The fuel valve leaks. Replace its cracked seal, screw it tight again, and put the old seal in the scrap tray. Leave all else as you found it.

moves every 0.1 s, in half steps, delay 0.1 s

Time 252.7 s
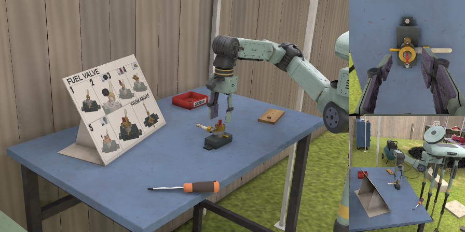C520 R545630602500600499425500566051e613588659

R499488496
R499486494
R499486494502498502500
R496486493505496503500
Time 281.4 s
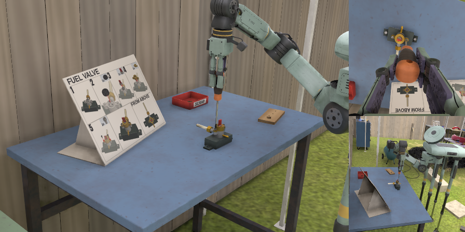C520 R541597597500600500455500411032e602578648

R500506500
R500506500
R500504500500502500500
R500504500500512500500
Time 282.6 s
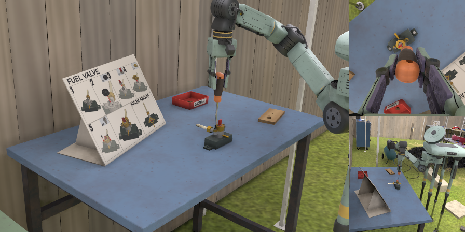C520 R541598597500600500402500482032e609570647

R500502502500598500500e500502502
R498502502500600500500e498502500
R500502500500598498500e502498500
R500504500500600500500e502498500
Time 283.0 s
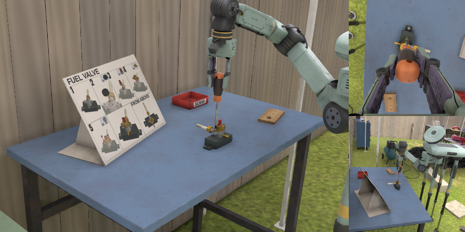C520 R541598597500600500416500554032e609570647

R500504500500598500500e497508503
R500504502500600498500e498504502
R500504500500602498500e500500500
R502504500500600500500e500502502
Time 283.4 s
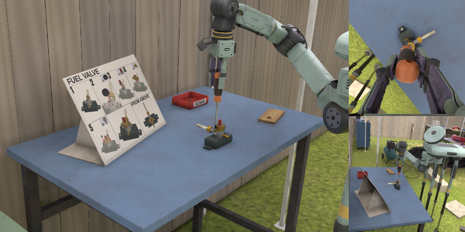C520 R541598597500600500476500597032e609570647

R500504500500598500500e504498499
R500502500498600498500e500502500
R500502500500600498500e495508503
R500502500500598500500e500500502
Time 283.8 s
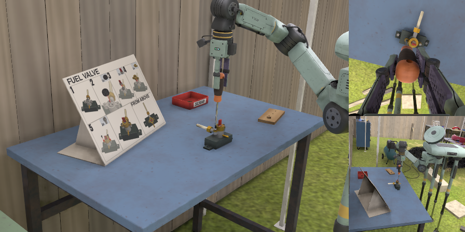C520 R541598598500600500551500586032e609570647

R502502500500598500500e500502502
R502502500500602500500e504498499
R500502500500600500500e502498500
R500502500500600500500e500500500
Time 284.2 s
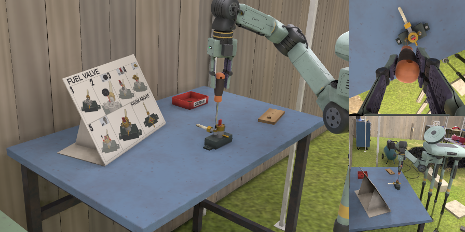C520 R541598597500600500596500528032e609570647

R500502500500594500500e504496499
R500502500500572500500
R500502500500548500500
R500500500500518500500
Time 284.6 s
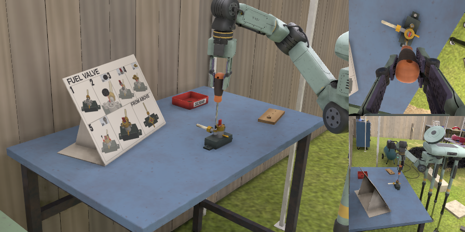C520 R541598597500600500592500461032e611568646

R500498498500496500500
R500496498500490500500
R500492500500494500500
R500490500
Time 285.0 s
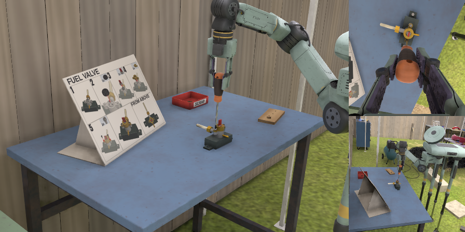C520 R541598597500600500590500457032e611567646

R500492500
hold
hold
hold
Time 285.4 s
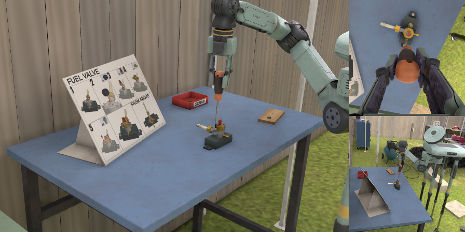C520 R541597597500600500591500458032e611567646

R500498500500456500500
R500498502500412500500e468542515
R498502502500400500500
R498502500500400500500
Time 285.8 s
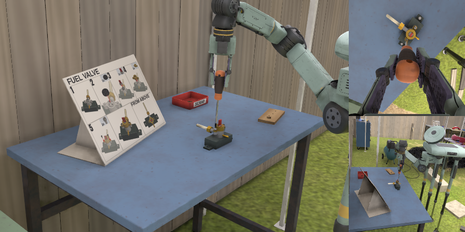C520 R541596597499600500600501499032e608571647

R500500500502398500500
R500500500502400500500e486516501
R498500500500398500500e498502498
R500498500500396500500e500498498
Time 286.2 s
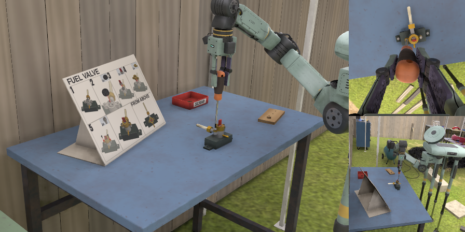C520 R541597597500600500573500569032e602578649

R500500500500396500500e500500500
R498500500500396500500e500498500
R498500500500398500500e502498500
R500500498500398500500e500498498
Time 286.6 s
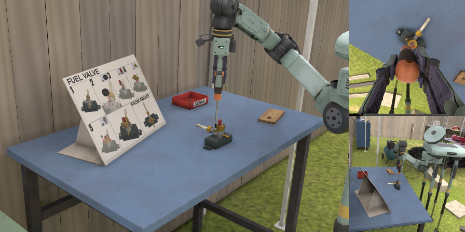C520 R541597598500600500503500600032e602578648

R500500498500396500500e500500500
R500500500500396500500e500500500
R500500500500398500500e500500500
R500500500500398500500e500500500
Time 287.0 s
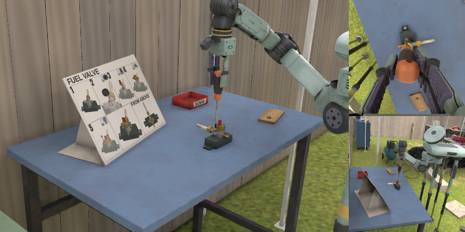C520 R540597597500600500432500573032e602578648

R502500498500400500500e500500500
R502500498500398500500e500500500
R500500500500396502500e500500500
R500500500500396500500e500500500
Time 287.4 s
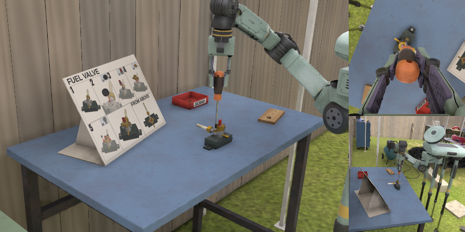C520 R541597597500600500400500505032e602578648

R500500500500396500500e500500500
R500498500500398500500e500500500
R502498500500400500500e502500500
R502500500500402500500e502498500
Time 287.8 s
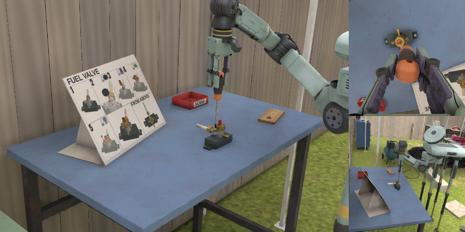C520 R541597597500600500426500433032e602578648

R500502500500430500500
R500502500500462500500e500502502
R500504500
R500504500500496500500
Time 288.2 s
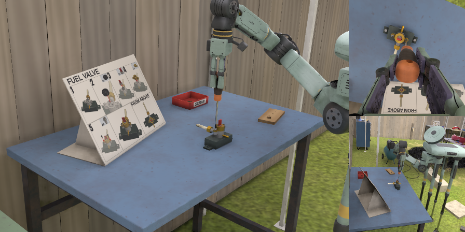C520 R541597597500600500462500407032e602578648

R500506500
R500506500500502500500
R500504500500512500500
R500502500500528500500
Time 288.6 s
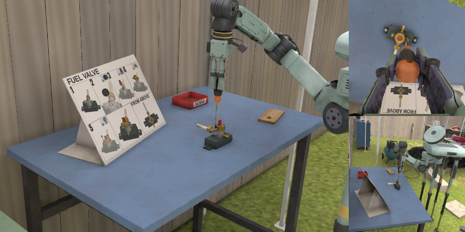C520 R541598597500600500461500408032e602579649

R500502500500558500500
R500502500500586500500
R498502500500596500500
R498504500500598500500e519474492
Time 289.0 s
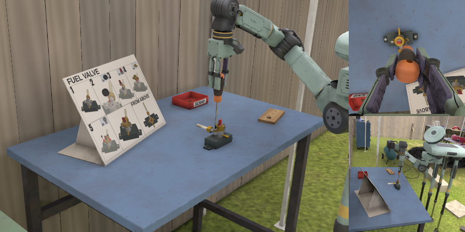C520 R541598597500600500422499438032e606574648

R498504500500602500500e511484496
R498502500500600500500e502498500
R498502500500602500500e494506501
R500502502500598500500e500502502
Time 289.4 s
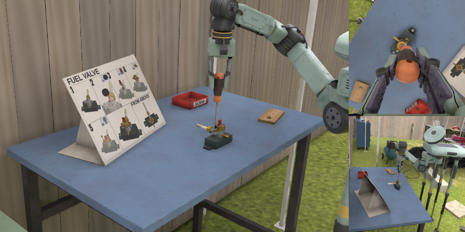C520 R541598597500600500401500510032e609570647

R500502502500598500500e500502502
R500502502500602500500e502498500
R500502500500600500500e502498500
R500502500500602500500e500500500
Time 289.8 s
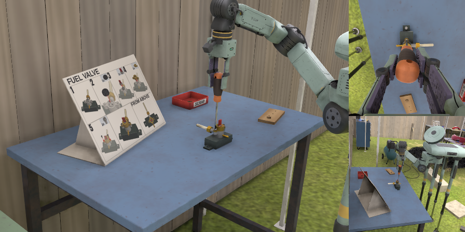C520 R541598597500600500435500576032e609570647

R500502500500598500500e498502500
R500502500500600498500e498502500
R500502500500600500500e498502500
R500502500500602500500e504496499
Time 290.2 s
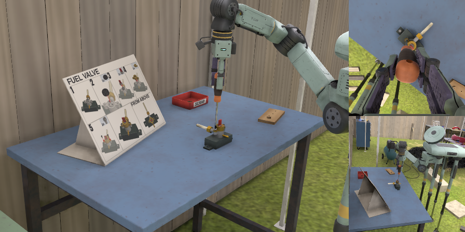C520 R541599598500600500505500600032e609570647

R500502500500600500500e500502502
R500502500500602500500e497508505
R500502500500600500500e502502502
R502504500498600500500e500502502
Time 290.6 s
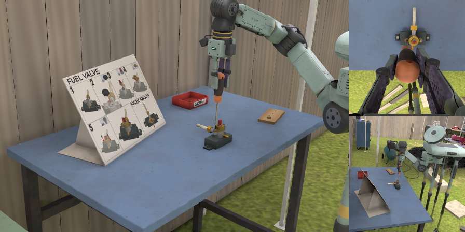C520 R541599598500600500572500569032e609570647

R502502500500602500500e504498501
R500502498500602500500e502498500
R500504498500602500500e500500500
R500504500498596500500e504496499
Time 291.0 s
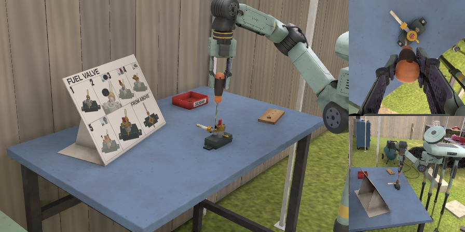C520 R541599597500600501600500499032e609570647

R500502500498572500500
R500502500498546500500
R500500500500518500500
R498498500500496500500
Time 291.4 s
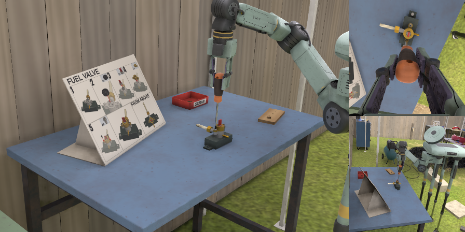C520 R541599597500600500588500453032e612567646

R498496500500490500500
R500492500500494500500
R500492500
R500492500
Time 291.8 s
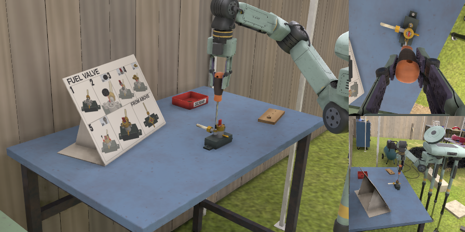C520 R541598597500600500591500458032e611567646

hold
hold
hold
R500500500500456500500e481524508
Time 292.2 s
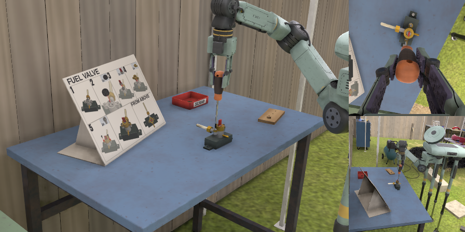C520 R541597597500600500591500458032e611567646

R500500500500412500500
R498502502500398500500
R500500500502400500500e465544508
R500500500502400500500e472534504
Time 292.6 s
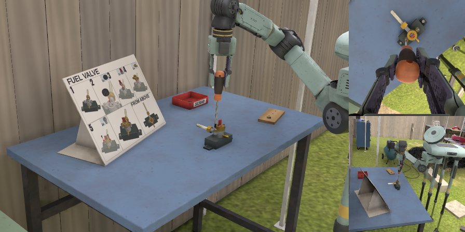C520 R541597598500600500598500518032e606574648

R498500500500398500500e488514501
R500500500500398500500e498502500
R500500498500398500500e500498500
R500500500500398500500e500498500
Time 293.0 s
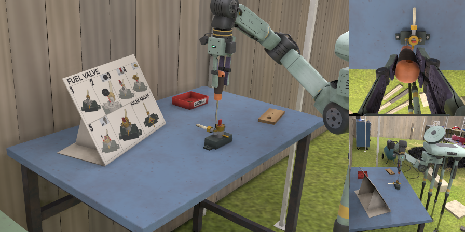C520 R541597598500600500558500582032e602578648

R500500500500398500500e500500500
R500500500500396500500e500500500
R500500498500396500500e500500500
R498498500500398500500e500500500
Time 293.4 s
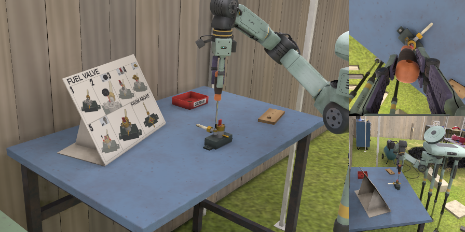C520 R541597597500600500483500599032e602578648

R498498500500398500500e500500500
R500500498500400500500e500500500
R502500498500398500500e502500500
R502500500500398500500e502500500
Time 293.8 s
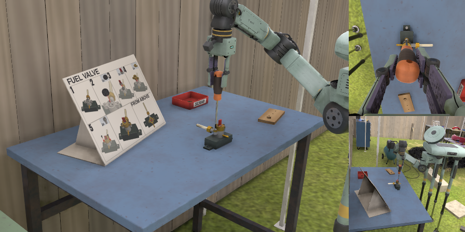C520 R540597597500600500419500558032e602578648

R500500500500400500500e500500500
R500500500500398500500e500500500
R500500500500398500500e500500500
R502500500500396500500e500502502
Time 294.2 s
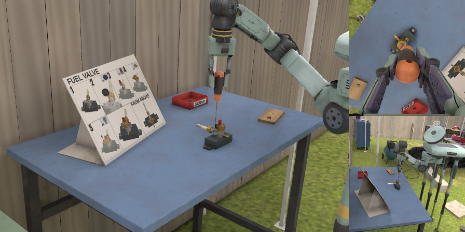C520 R541597597500600500401500485032e602578648

R502498500500396500500e500500502
R500500500500398500500e502498500
R500500500500402500500e502500500
R500502500500430500500e500502500
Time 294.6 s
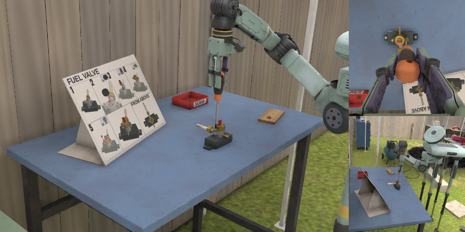C520 R541597597500600500440500420032e602578648

R502502500500462500500
R500504500
R500504500500496500500
R500504500
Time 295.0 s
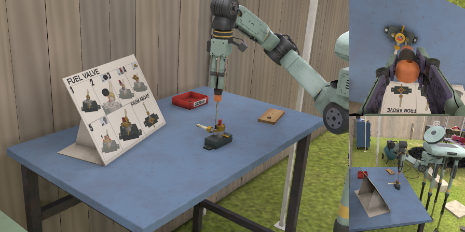C520 R541598597500600500462500407032e602579649

R500504500500502500500
R500504500500512500500
R500504500500526500500
R500502500500556500500
